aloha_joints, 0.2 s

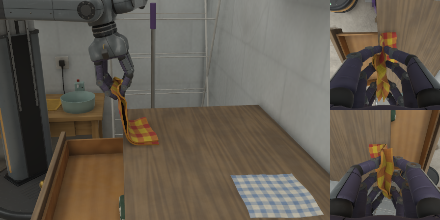R joints 70 40 -73 76 -104 78 -11, 717 -135 955, 15 13 -98, -70 -69 -20, 1, tips 22 -9 176, 22 11 177, -22 8 177, -22 -12 176. L joints 72 16 -78 75 -121 91 101, 646 -50 941, 18 10 -98, 70 68 20, 0, tips 22 4 176, 22 -16 177, -22 -12 176, -22 7 175. Torso joints 704. Camera 1467 -866 1314, -57 73 -38, 79 62 1
[1.251, 0.276, -1.364, 1.317, -2.103, 1.593, 1.761, 0.00, 0.022, 0.004, 0.176, 0.022, -0.016, 0.177, -0.022, -0.012, 0.176, -0.022, 0.007, 0.175, 1.215, 0.698, -1.271, 1.327, -1.822, 1.364, -0.188, 0.01, 0.022, -0.009, 0.176, 0.022, 0.011, 0.177, -0.022, 0.008, 0.177, -0.022, -0.012, 0.176, 0.704]

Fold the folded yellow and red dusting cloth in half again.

[1.265, 0.292, -1.355, 1.316, -2.092, 1.602, 1.741, 0.00, 0.022, -0.030, 0.153, 0.022, 0.034, 0.143, -0.022, 0.037, 0.142, -0.022, -0.038, 0.142, 1.236, 0.667, -1.268, 1.300, -1.821, 1.382, -0.186, 0.00, 0.022, 0.027, 0.153, 0.022, -0.040, 0.141, -0.022, -0.041, 0.140, -0.022, 0.036, 0.143, 0.704]
